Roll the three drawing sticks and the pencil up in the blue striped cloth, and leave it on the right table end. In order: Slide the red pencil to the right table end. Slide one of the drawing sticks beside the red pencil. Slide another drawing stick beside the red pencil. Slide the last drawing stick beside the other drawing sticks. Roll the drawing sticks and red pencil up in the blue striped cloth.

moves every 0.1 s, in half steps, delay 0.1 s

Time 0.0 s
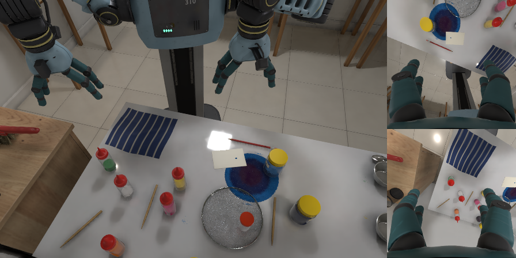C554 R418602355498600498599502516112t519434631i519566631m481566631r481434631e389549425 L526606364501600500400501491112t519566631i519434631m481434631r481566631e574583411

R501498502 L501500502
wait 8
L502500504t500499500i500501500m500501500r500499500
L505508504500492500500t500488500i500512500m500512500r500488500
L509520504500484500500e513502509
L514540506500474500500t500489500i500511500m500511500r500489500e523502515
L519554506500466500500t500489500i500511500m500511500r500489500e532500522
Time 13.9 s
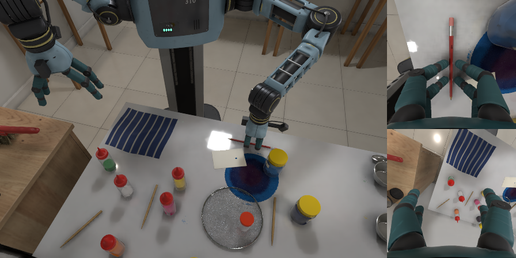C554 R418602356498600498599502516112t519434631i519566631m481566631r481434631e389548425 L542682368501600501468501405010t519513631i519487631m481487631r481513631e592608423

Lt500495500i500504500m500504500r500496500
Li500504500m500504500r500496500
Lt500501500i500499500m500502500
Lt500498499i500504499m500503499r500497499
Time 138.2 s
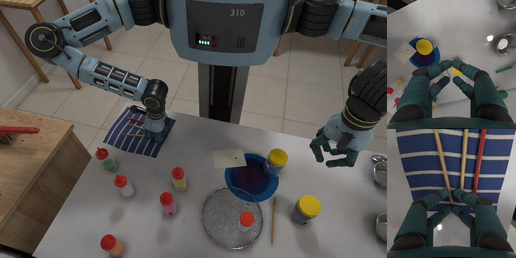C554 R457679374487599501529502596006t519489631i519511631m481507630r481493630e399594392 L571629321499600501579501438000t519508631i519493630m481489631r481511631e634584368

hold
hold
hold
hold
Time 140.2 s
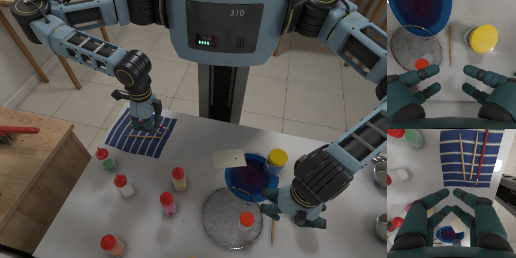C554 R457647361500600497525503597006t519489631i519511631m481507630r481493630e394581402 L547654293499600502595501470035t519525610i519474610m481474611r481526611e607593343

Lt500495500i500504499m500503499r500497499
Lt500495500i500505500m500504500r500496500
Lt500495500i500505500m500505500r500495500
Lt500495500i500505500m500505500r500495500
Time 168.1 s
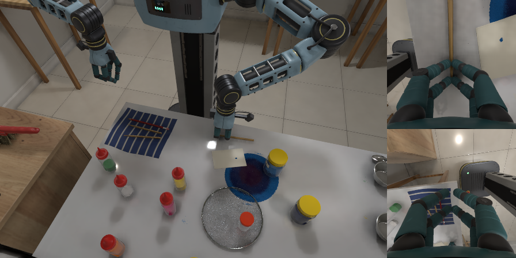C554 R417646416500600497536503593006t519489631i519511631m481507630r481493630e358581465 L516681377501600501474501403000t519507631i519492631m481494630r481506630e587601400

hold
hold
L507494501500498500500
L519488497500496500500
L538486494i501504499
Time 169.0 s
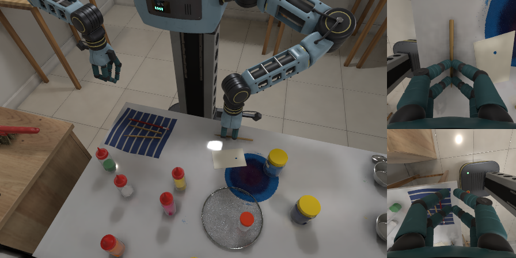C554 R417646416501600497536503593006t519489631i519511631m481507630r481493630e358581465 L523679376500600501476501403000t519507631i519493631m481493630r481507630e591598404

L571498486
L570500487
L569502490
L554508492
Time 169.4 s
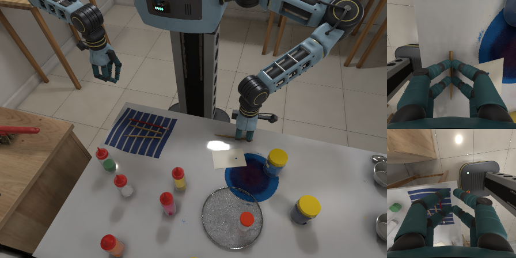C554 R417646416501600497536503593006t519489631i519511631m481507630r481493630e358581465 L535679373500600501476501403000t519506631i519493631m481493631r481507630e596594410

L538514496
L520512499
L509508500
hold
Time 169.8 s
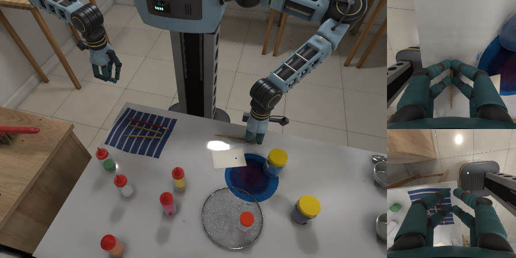C554 R417646416500600497536503593006t519489631i519511631m481507630r481493630e358581465 L543681372500600501476501403000t519506631i519493631m481494631r481507630e598593414

hold
hold
L492502502
L482502505500498500500
L465502507500496500500
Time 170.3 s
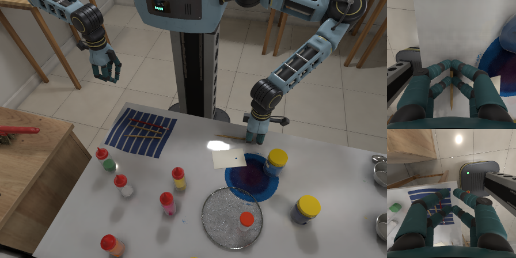C554 R417646416500600497536503593006t519489631i519511631m481507630r481493630e358581465 L543681372500600501476501403000t519506631i519493631m481494630r481507630e598593414

L453502508
L444502509500496500500
L441502508500496500500
L444500504
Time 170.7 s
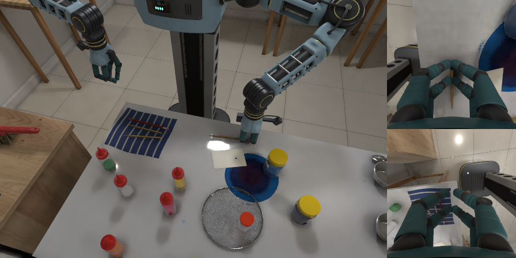C554 R417646416500600497536503593006t519489631i519511631m481507630r481493630e358581464 L535681373500600501478501402000t519506631i519493631m481494630r481507630e595596409

L445500501500500500500
L445502499500502500500e469516462
L445502497
L442502496500504500500
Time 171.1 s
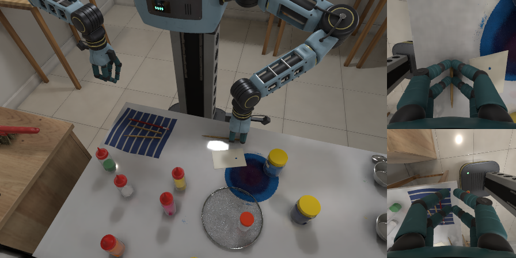C554 R417646416500600497536503593006t519489631i519511631m481507630r481493630e358581464 L527681373500600502478502402000t519506631i519493631m481493630r481507630e592598405

L440500497
L442500496500504500500
L442500496500506500500
L444500495500510500500
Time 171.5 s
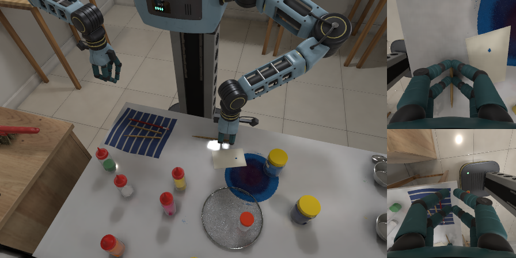C554 R417646416500600497536503593006t519489631i519511631m481507630r481493630e358581464 L518681372500600502477502403000t519506631i519494630m481493631r481507630e586601399

L443500498498514501500
L443500498498516501500
L445500501498516501500
L451502505500512500500
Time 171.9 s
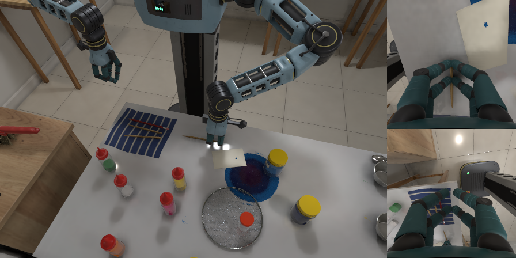C554 R417646416500600497536503593006t519489631i519511631m481507630r481493630e358581465 L508681371500600502469502405000t519506631i519494631m481493631r481507630e578604393

L461502507500508500500
L474500507
hold
hold
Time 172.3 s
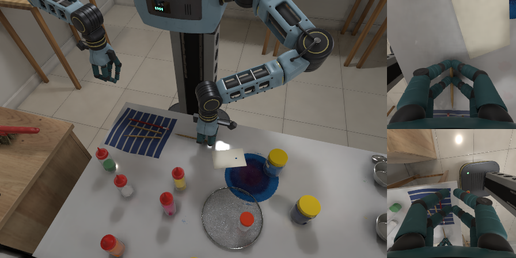C554 R417646416500600497536503593006t519489631i519511631m481507630r481493630e358581465 L502681372501600502465502406000t519506631i519494631m481493631r481507630e575606391

hold
hold
L496502502
L492502502
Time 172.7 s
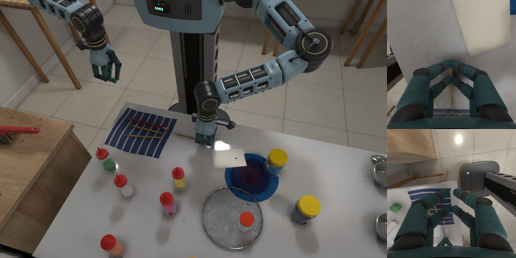C554 R417646416500600497536503593006t519489631i519511631m481507630r481493630e358581465 L502681372500600502464502407000t519506631i519494631m481493631r481507630e574606391

L485502506
L481502507
L476502510
L474502511
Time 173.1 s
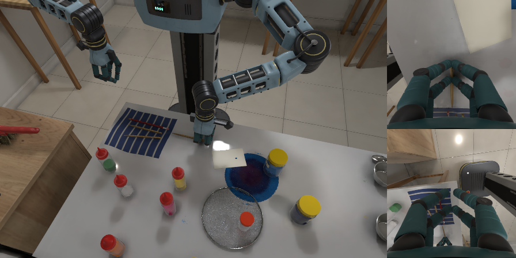C554 R417646416500600497536503593006t519489631i519511631m481507630r481493630e358581465 L500681373501600502464502407000t519506631i519494630m481493631r481507630e573606390

L478502509
L481502507
hold
hold
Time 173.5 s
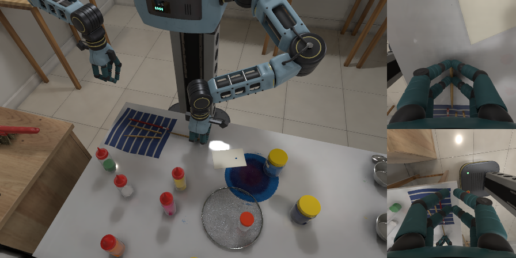C554 R417646416500600497536503593006t519489631i519511631m481507630r481493630e358581465 L496681374501600502464502407000t519506631i519494630m481493631r481507630e570607389

hold
hold
L494502505
L486502507
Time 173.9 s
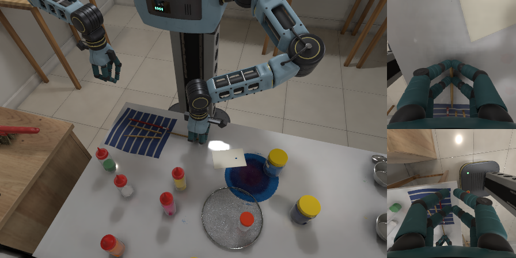C554 R417646416500600497536503593006t519489631i519511631m481507630r481493630e358581465 L495681374500600502464502407000t519506631i519494630m481493631r481507630e570608389

L478502509
L471502513
L466502513
L461500516
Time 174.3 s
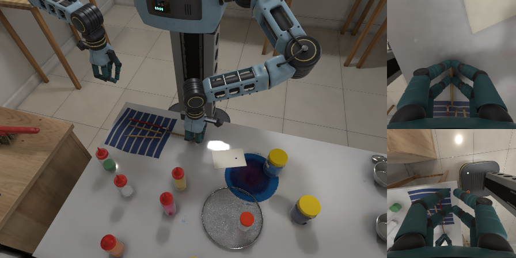C554 R417646416500600497536503593006t519489631i519511631m481507630r481493630e358581465 L492681375501600502464502407000t519506631i519494630m481493631r481507630e567608388

L461500516
L461500516499500503500
L463498515501500511500
L464498514505500518500
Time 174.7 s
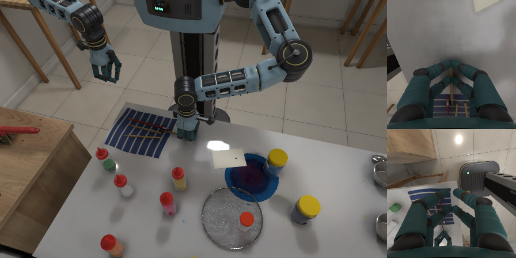C554 R416646416501600497536503593006t519489631i519511631m481507630r481493630e358581465 L485681378499600502464501407000t519506631i519494630m481493631r481507630e561610386

L464498514507500523500e506502504
L466498513507500526500
L466496513506500520500
L465496511
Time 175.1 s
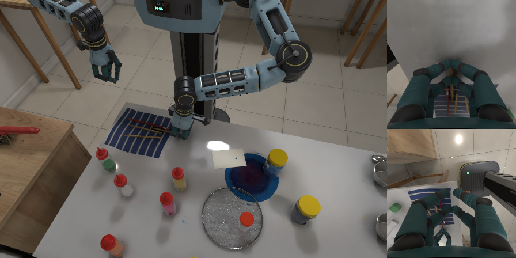C554 R417646416501600497536503593006t519489631i519511631m481507630r481493630e358581465 L479681380488599505464501407000t519506631i519493631m481494631r481507630e562611386

L463498512
L462498513
L463498515
L465496516
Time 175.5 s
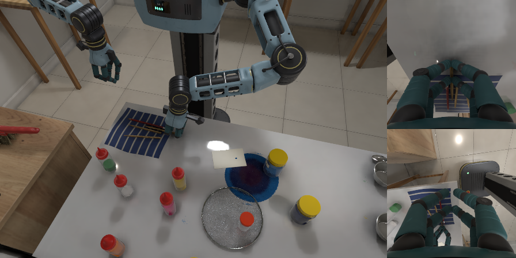C554 R416646416501600497536503593006t519489631i519511631m481507630r481493630e358581465 L473680382485599507464501407000t519506631i519493631m481493631r481507630e559612386

L469496514
L476498510
hold
hold
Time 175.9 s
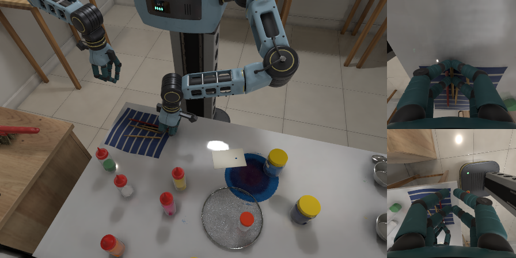C554 R416646416501600497536503593006t519489631i519511631m481507630r481493630e358581465 L468680384485599507464501407000t519506631i519494631m481493631r481507630e554613385

hold
hold
L499498503
L499496503
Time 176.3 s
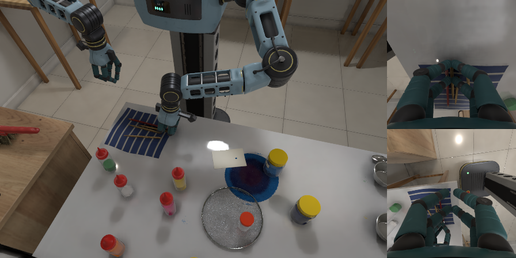C554 R417646416501600497536503593006t519489631i519511631m481507630r481493630e358581465 L467680384485599507464501407000t519506631i519494631m481493631r481507630e553613385

L496496505
L493496504
L488498506
L483498506
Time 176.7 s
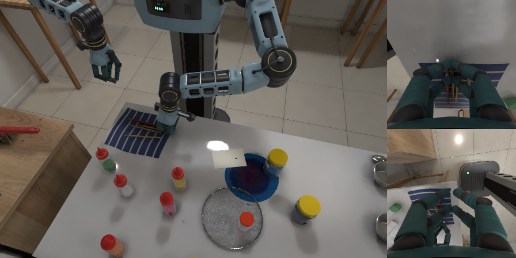C554 R416646416501600497536503593006t519489631i519511631m481507630r481493630e358581465 L466680384485599507464501407000t519506631i519493631m481493631r481507630e552613385

L480498508
L480498508
L481500507
L486500507
